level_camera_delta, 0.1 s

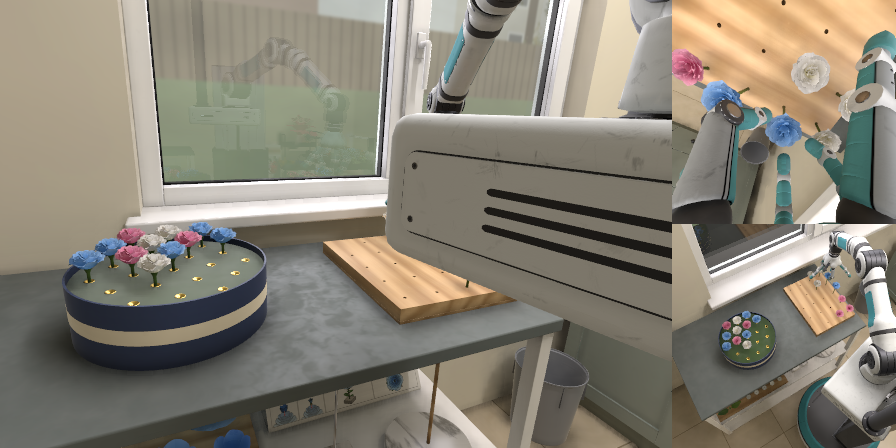R 246 221 934, -3 100 -6, 6 6 100, 56, tips 0 -36 146, 112 -36 130, 21 29 146, -21 29 146, -113 -37 129. Base. Camera 347, 1 28 96, 100 -3 0

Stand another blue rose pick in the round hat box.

R499500500500500500497t500502500i502500498m499498500r502498500l501501501
